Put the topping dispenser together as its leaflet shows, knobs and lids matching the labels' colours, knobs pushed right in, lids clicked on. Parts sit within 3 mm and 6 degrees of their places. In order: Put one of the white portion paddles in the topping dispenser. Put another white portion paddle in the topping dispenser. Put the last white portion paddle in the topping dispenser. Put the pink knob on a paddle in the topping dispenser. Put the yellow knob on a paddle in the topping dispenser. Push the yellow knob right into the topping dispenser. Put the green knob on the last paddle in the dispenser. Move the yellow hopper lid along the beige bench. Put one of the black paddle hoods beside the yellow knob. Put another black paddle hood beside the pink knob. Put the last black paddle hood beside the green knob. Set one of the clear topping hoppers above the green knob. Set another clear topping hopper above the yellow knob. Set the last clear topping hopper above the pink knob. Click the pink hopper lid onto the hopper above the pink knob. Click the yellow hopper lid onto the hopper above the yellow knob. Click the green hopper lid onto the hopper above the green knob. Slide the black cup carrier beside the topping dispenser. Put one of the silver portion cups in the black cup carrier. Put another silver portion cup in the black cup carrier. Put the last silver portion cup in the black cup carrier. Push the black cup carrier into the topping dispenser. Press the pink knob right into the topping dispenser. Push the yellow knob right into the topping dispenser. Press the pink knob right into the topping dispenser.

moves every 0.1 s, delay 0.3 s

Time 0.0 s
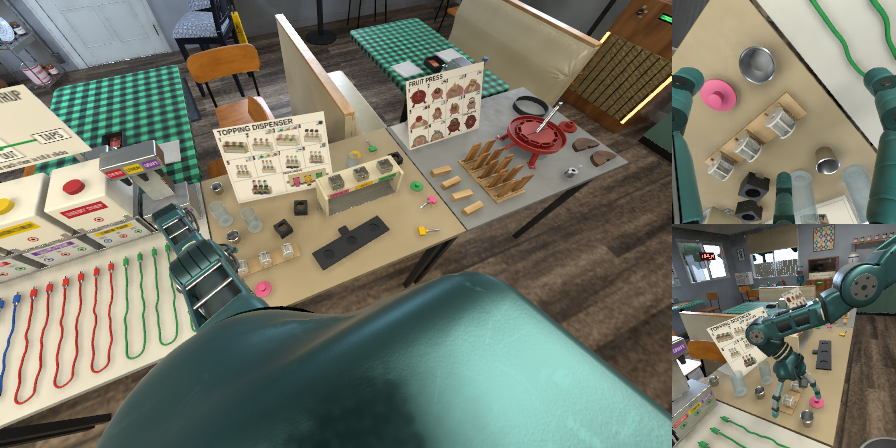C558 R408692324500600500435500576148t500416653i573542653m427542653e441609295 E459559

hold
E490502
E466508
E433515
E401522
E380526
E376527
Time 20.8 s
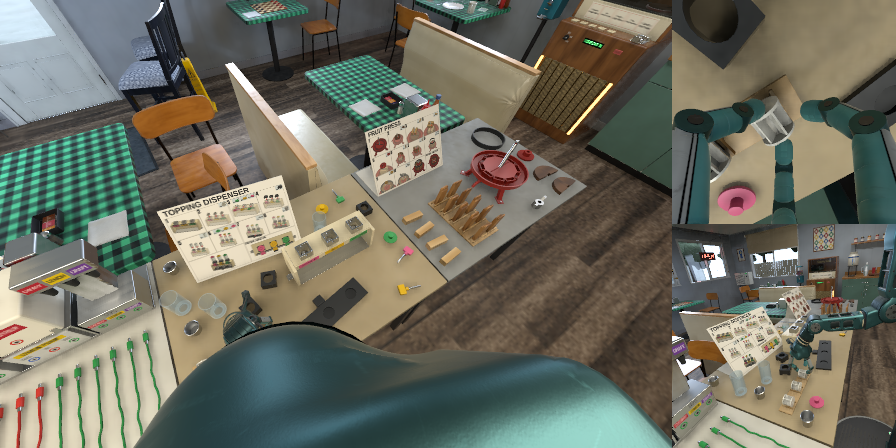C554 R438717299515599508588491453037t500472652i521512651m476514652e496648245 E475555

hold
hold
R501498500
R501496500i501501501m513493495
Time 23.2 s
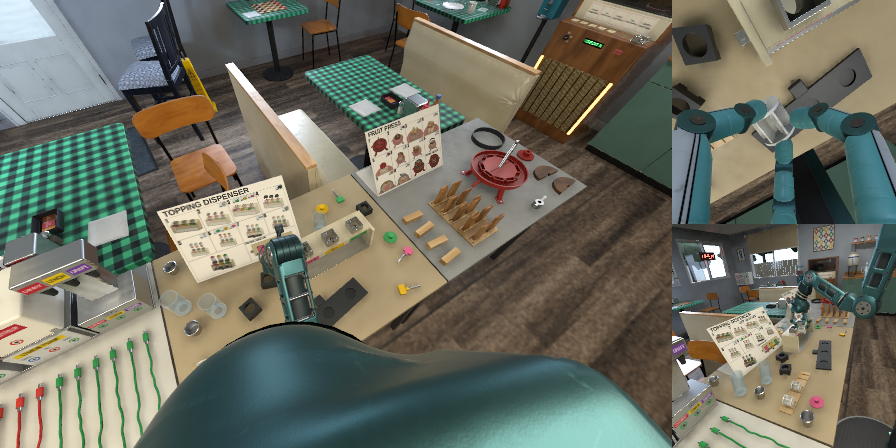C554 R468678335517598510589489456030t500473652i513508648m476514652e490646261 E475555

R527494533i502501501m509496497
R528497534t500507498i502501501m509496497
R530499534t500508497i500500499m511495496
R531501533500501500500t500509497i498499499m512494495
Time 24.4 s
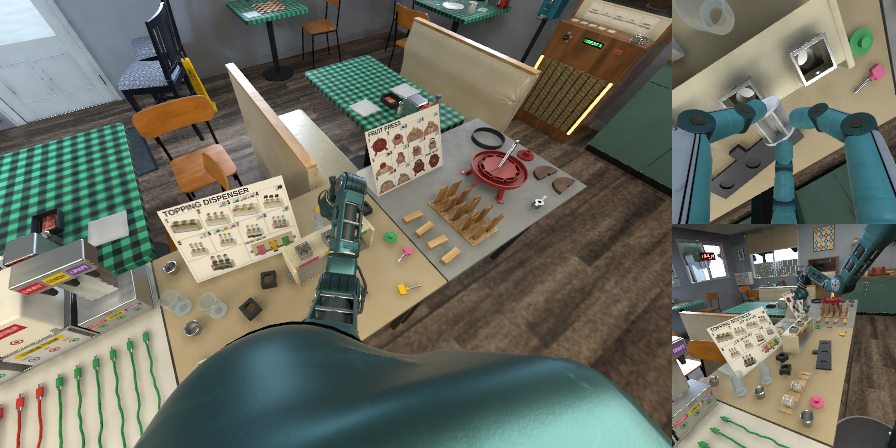C554 R505676379518598510587489453029t500473653i513507648m476514652e501629299 E475555

R516506514i502501501m509496497
R510505508m509496497
R506504504t500509497i498499500m512494496
R504502502t500511496i496497498m515493494
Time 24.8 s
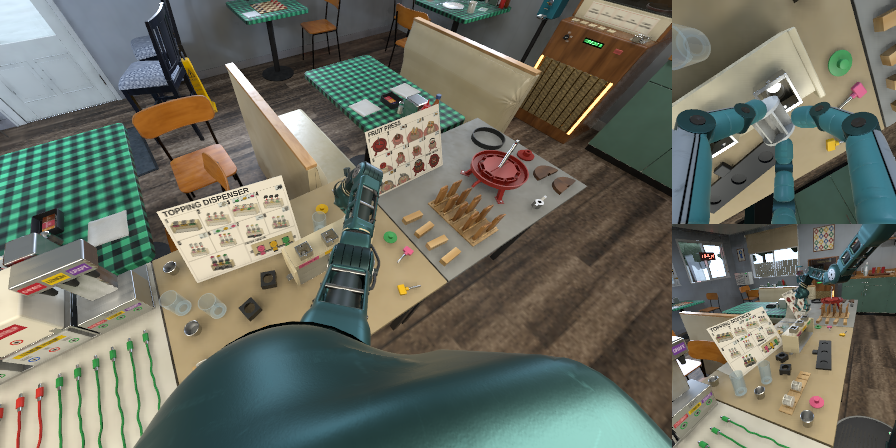C554 R516678389518598510587489452031t500473652i515509649m476514652e507618309 E475555

Rm515493494
R500500500m514493494
Rt500510497i499500500m513494495
Rt500509497i501501501m513494496
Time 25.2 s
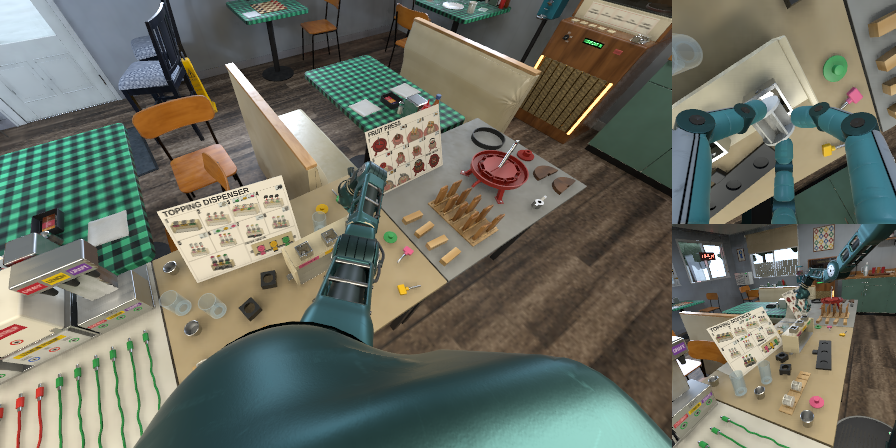C554 R519679391518598511587489452030t500473652i513508648m476514652e509614312 E475555

Ri502501501m512495496
R500501499t500508497i502501501m511495496
R500502499t500507497i503502501m510496496
R500503500t500506498m509497497
R500504500i503502501m509497497
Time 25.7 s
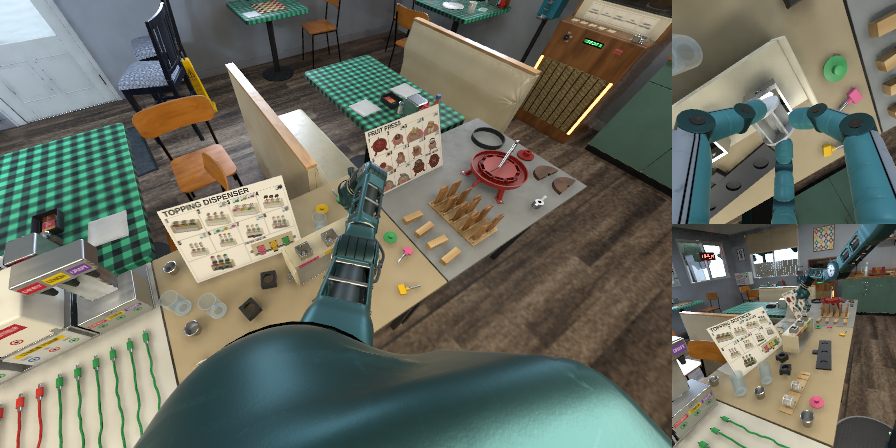C554 R518679391518598511587489452029t500473652i512507648m476514652e509615312 E475555

R500505500t500508497i501500500m511496496
R500506500t500510497i498499499m512495495
R500506500i497498499m513494495
R500505500t500511496i496498498m513494494
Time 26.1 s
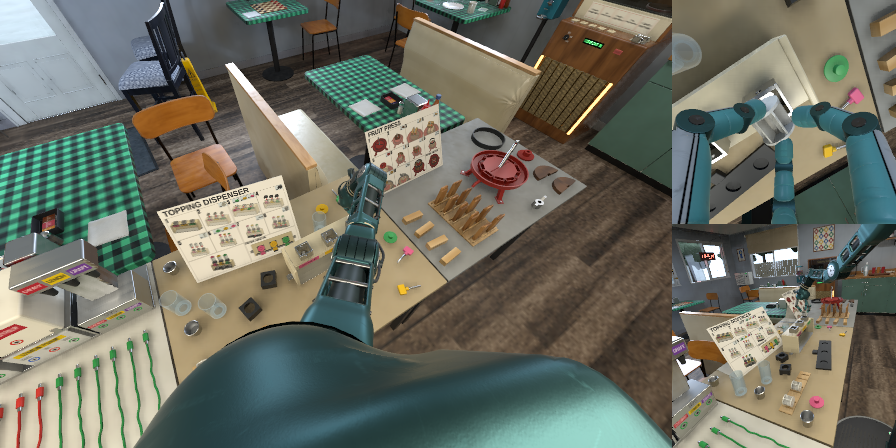C554 R518680391518598511587489452032t500472652i515509649m476514652e509615312 E475555

R501506499m513495495
Rt500511496i499500500m511495496
R501505499m510496497
Rt500513496i499500500m511495497
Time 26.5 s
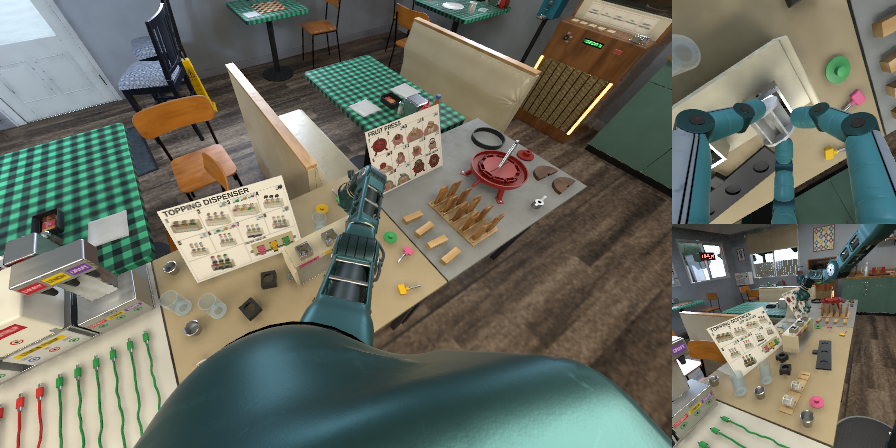C554 R519682391518598511587489452030t500472653i513508648m478513651e509614313 E475555

Rt500513495m511495496
Rm511495497
Rt500512496i501500500m509496497
R501503499
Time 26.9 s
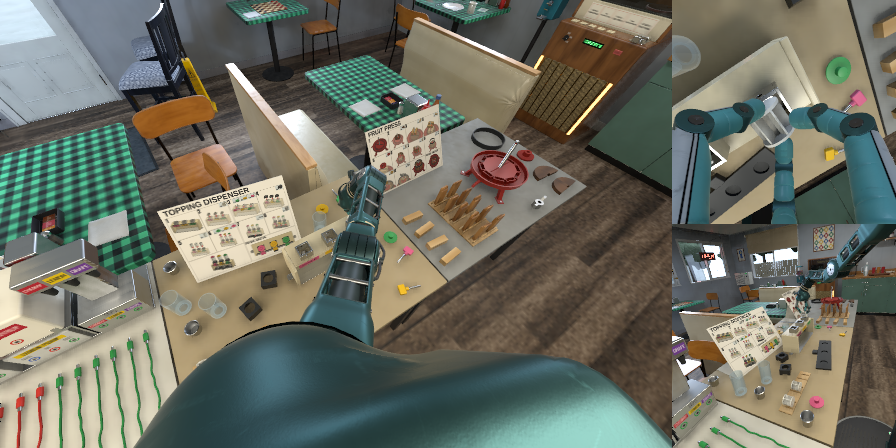C554 R519683392518598511587489452029t500471653i512507648m478513651e509613313 E475555

R500502499
R500501499m509495497
R500500499i499500500m510494497
R501500500
hold
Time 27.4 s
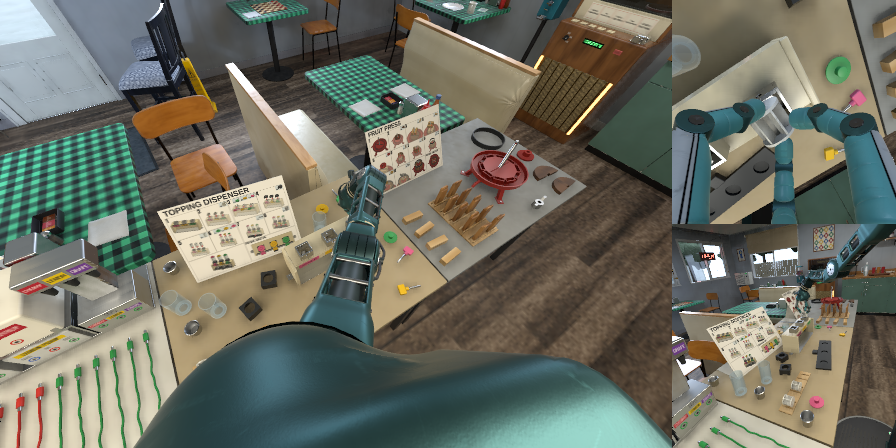C554 R519682392518598511587489452029t500472653i512507648m478513651e509613313 E475555

hold
Rt500510496i502501501m510494497
Rt500509496i503502501m509495497
R500500500t500508497m508496498
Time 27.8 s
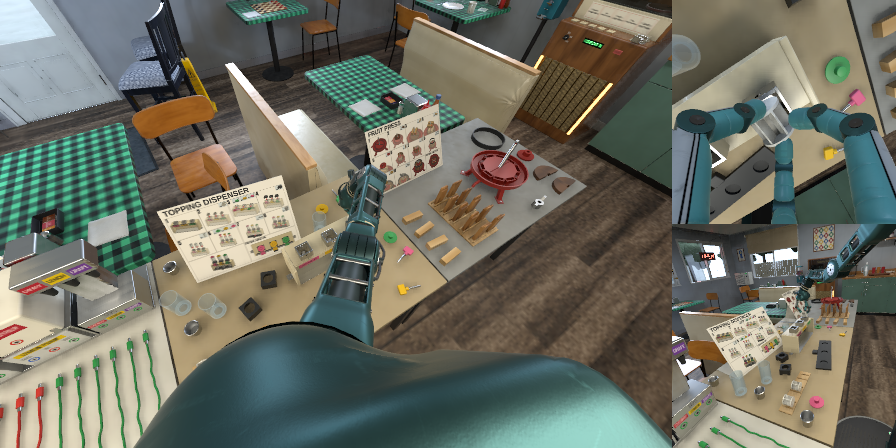C554 R519682391518598511587489452029t500472653i512507648m477513652e509613313 E475555

Ri503502501
Rt500510496i499499499m511494496
R500499501t500511496i497498499m513493495
Rt500512496m513492495
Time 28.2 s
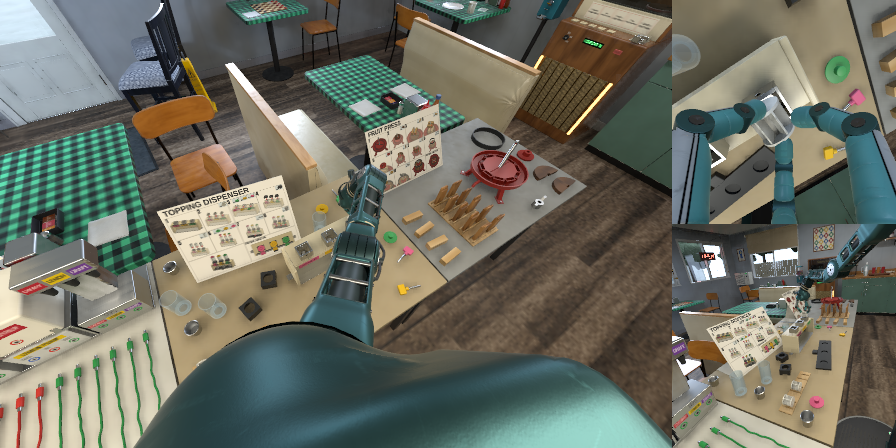C554 R519682391518598511587489452031t500473652i514508649m476514652e509613313 E475555

Ri497498499m514492494
Rt500511496
Rt500510496i501500500m512493495
Rt500508497i503502501m510495496
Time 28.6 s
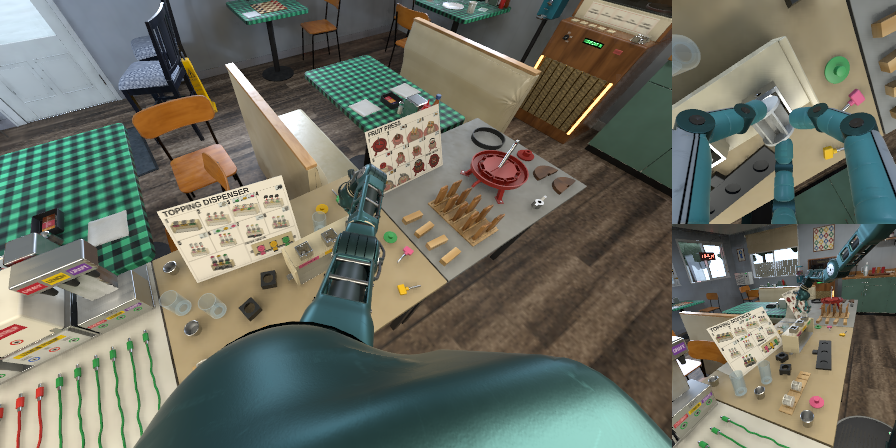C554 R519682391518598511587489452029t500473652i512507648m476514652e509613313 E475555

R500501500t500507498i504502502m509495497
R500502500i504502502m509496497
R500503500i501501501m510495497
R499504500m510495496
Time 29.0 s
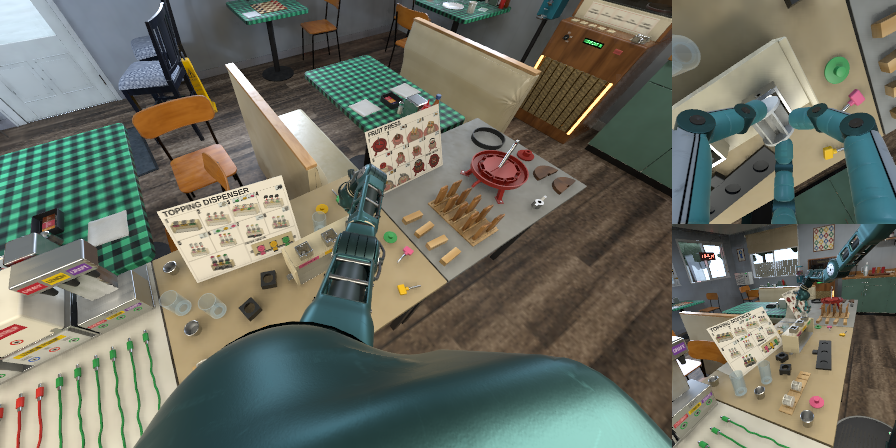C554 R519682392518598511587489452030t500473652i513507648m476514652e509613313 E475555

hold
R499503500
Rt500505498i501501500m510496497
hold
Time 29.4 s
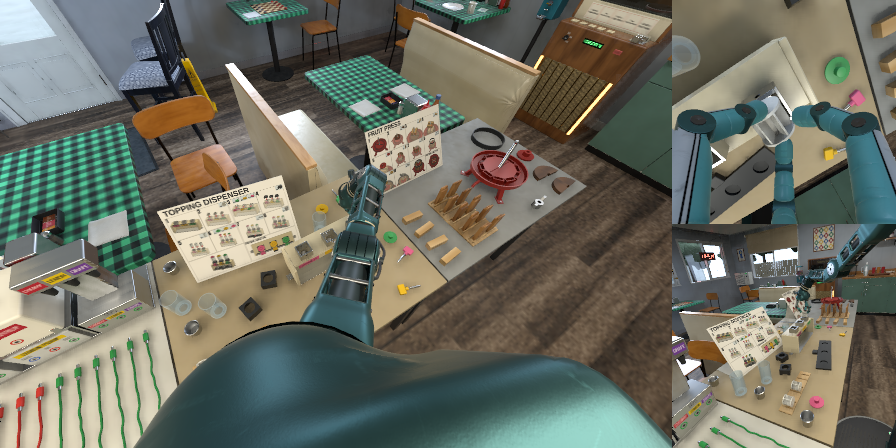C554 R519682392518598511587489452031t500474652i515509649m475514653e509613314 E475555

Rm510496497
R500502499t500507498i499499500m512495496
Rt500508497i496498498m516493494
R500502499t500509497i495497498m517492493
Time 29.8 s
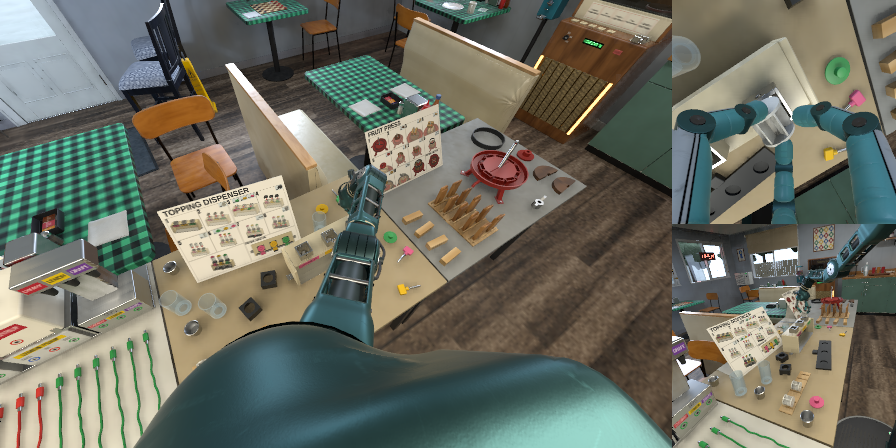C554 R519682392518598511587489452032t500474652i516509649m475514653e509613313 E475555

R499502498m515493494
Ri499499499m515494494
Rt500508498i501501501m514495495
Rt500507498i502501501m513495495
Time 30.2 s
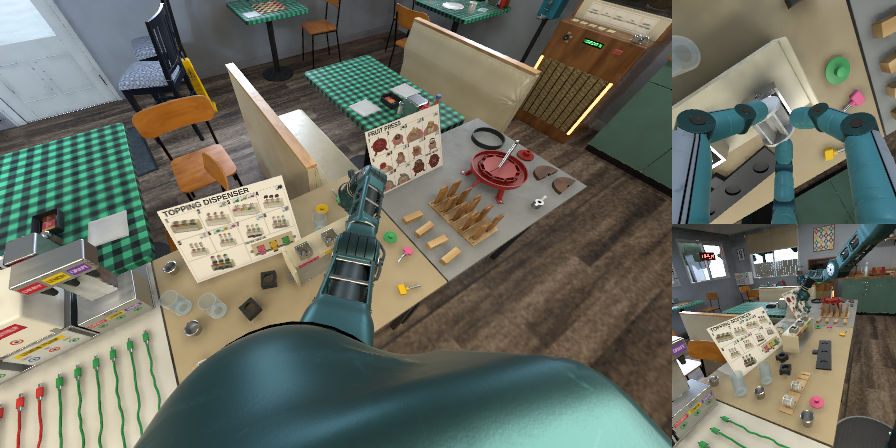C554 R519682391518598511587489452029t500474652i512507648m476514653e509614313 E475555

Ri503502502m513496496
Rt500506498i503502501m511497496
R500501499500500500500t500505498i503502501m511497496
R501501498502500501500m510497497
R501500497503500502500m511497496
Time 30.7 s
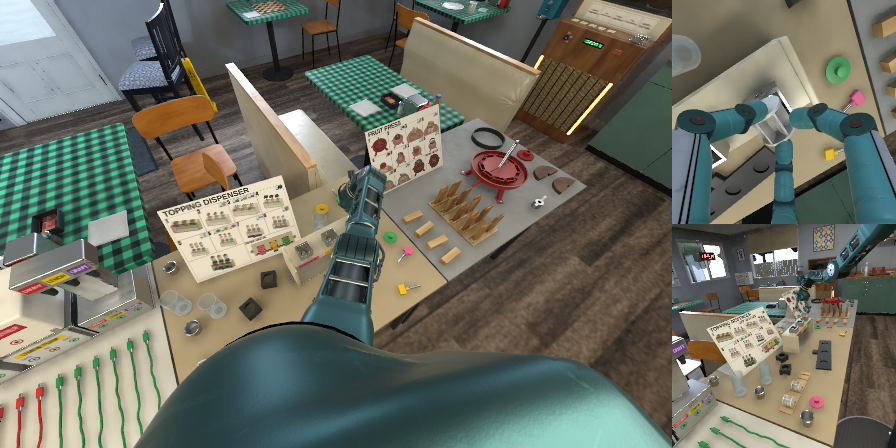C554 R518682391518598511587490452030t500474652i513508649m475514653e509614313 E475555

R501499497503500502500t500508498i498499499m514495495
R501499498503500501500t500510497i496497498m516494494
R501499500502499501500i495497498m517494494
Ri497498499m515495494
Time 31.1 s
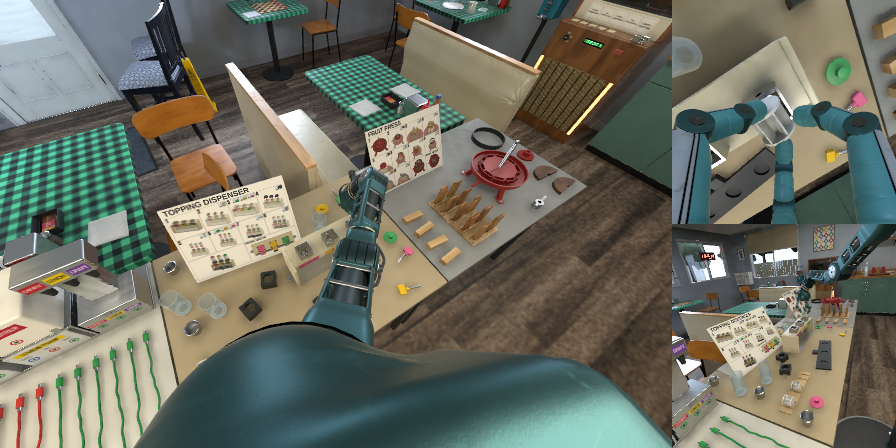C554 R519682390516598514587493452032t500473652i516509649m476514652e510618309 E475555

Rt500509496i501500500m513496495
Rt500508497i503502501m512497496
Rt500507498i505503502m510498497
Ri503502502m510498497
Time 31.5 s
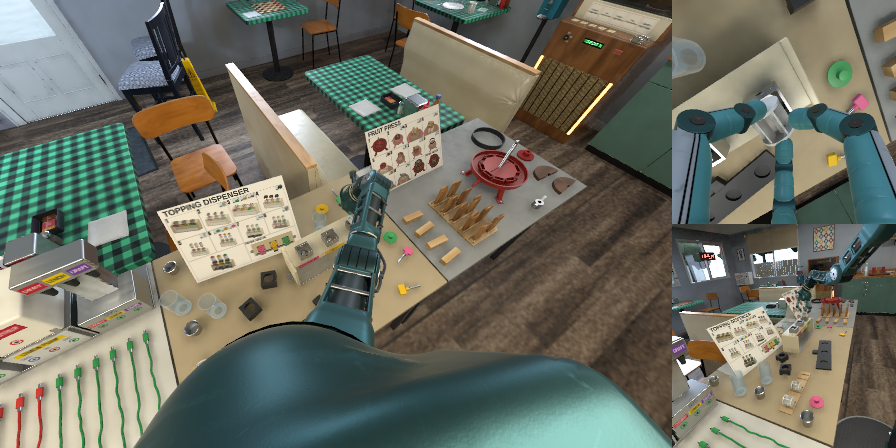C554 R519682390515598517588495452028t500473652i512507647m477513652e510619308 E475555

Rt500509497i500500501m512497496
R499501500499500499500i499499500m512497496
R499502501t500508497i499500499m511497496
R500502501498500499500i501501500m510498497
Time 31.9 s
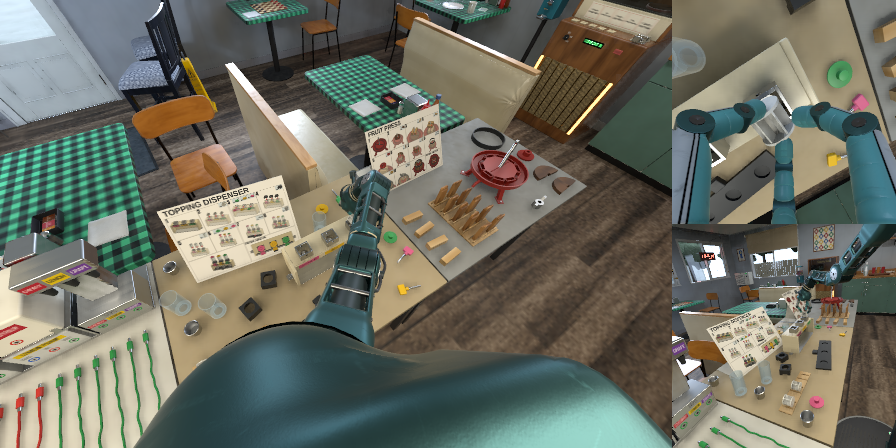C554 R519682390515598517588495453032t500472653i515509649m476514652e510618308 E475555

R500501501498500499500t500506498m510498497
R499501500498500499500i502501501m510498497
Rt500507497i501500500m510498496
R500500500m511498496
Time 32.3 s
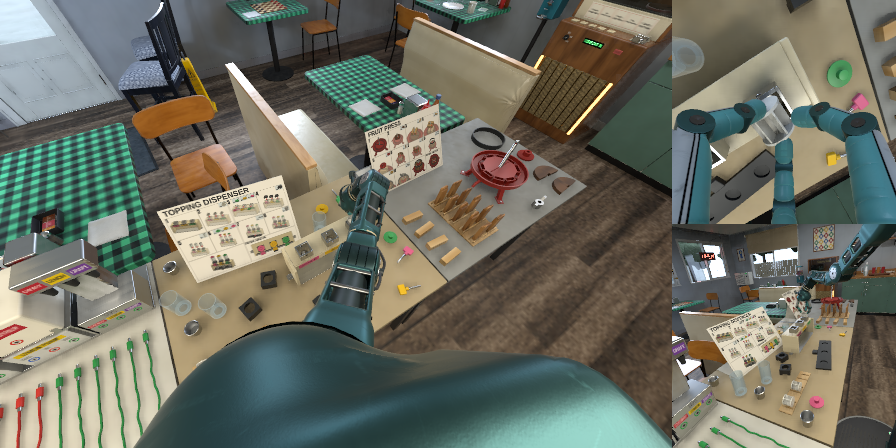C554 R519682391516598514588493453031t500473652i515509649m476514652e510616310 E475555

Rt500508497i499499499m511497496
Rt500510497i497498499m514496495
Rt500511496i495497498m516495494
R500501500m516495494
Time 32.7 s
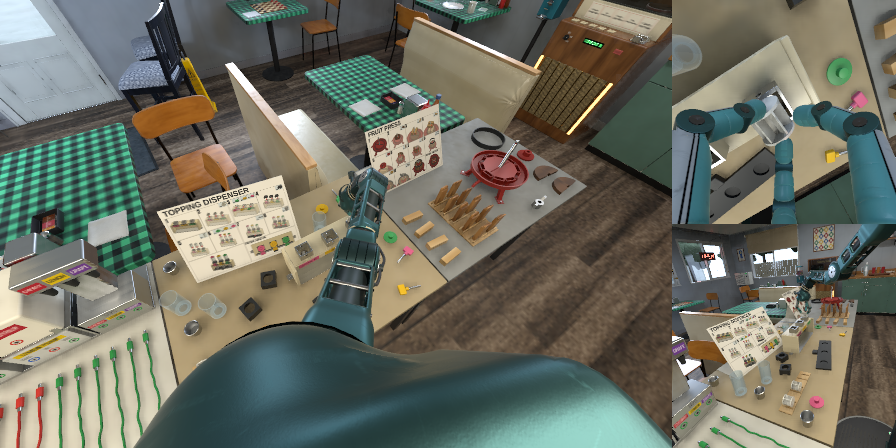C554 R519683391517598513588491453032t500472652i516509649m476514652e509616311 E475555

R500502500499500499500m515495494
R500503501i501500500m514496495
R500504502499501499500t500509497i502501501m514496495
R500505501m513497495
